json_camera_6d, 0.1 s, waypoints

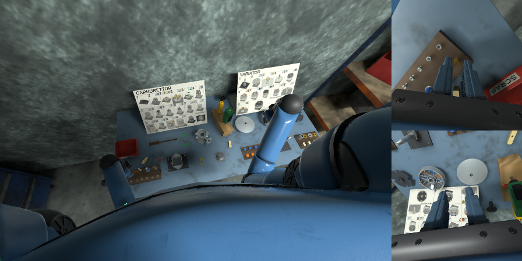R 365 -55 752, 14 16 98, -96 25 10, 30. L -378 244 860, 0 46 89, -70 -63 33, 19. Base. Camera 931, 0 -46 -89
{"right": {"position": [0.365, -0.055, 0.752], "rotation": [0.224, 0.956, -0.191, -0.964, 0.246, 0.097], "gripper": 0.030}, "left": {"position": [-0.378, 0.244, 0.860], "rotation": [-0.714, 0.621, -0.325, -0.700, -0.632, 0.332], "gripper": 0.019}, "base": [0.000, 0.000, 0.000]}

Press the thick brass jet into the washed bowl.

{"right": {"position": [0.365, -0.055, 0.752], "rotation": [0.224, 0.955, -0.192, -0.964, 0.246, 0.097], "gripper": 0.030}, "left": {"position": [-0.378, 0.249, 0.870], "rotation": [-0.689, 0.643, -0.335, -0.725, -0.611, 0.319], "gripper": 0.019}, "base": [0.000, 0.000, 0.001]}
